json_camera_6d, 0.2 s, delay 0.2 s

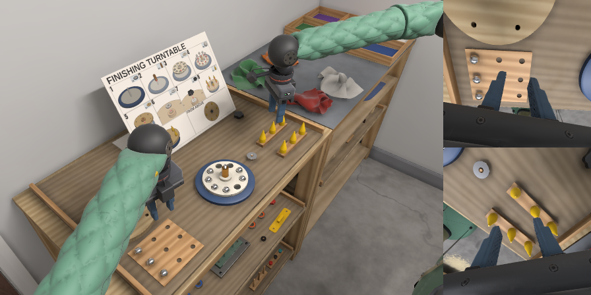R 169 -107 1055, 0 74 67, -28 -64 71, 48. L -143 150 816, 0 74 67, 76 -43 48, 34. Camera 761, 0 -74 -67
{"right": {"position": [0.169, -0.107, 1.055], "rotation": [-0.959, 0.190, -0.210, -0.283, -0.645, 0.710], "gripper": 0.048}, "left": {"position": [-0.143, 0.150, 0.816], "rotation": [-0.648, -0.509, 0.566, 0.762, -0.431, 0.483], "gripper": 0.034}}

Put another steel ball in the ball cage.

{"right": {"position": [0.169, -0.106, 1.056], "rotation": [-0.959, 0.190, -0.210, -0.284, -0.644, 0.711], "gripper": 0.048}, "left": {"position": [-0.199, 0.213, 0.795], "rotation": [-0.648, -0.509, 0.566, 0.761, -0.429, 0.486], "gripper": 0.034}}
